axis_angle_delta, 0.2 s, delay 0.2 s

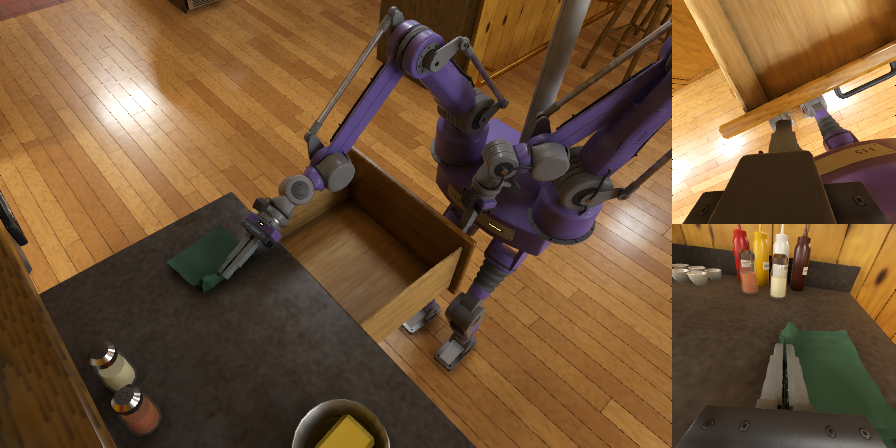R 719 -177 280, 93 14 -34, 15 -99 0, 3. L 151 33 181, 16 -6 -98, -35 -94 0, 0. Camera 919 422 1149, -42 -49 -77, -77 64 1

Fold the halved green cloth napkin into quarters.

right position: 0.0 0.2 -0.1; rotation: 0.53 0.59 0.61 0.1; gripper: 0.5
left position: 0.0 0.0 0.0
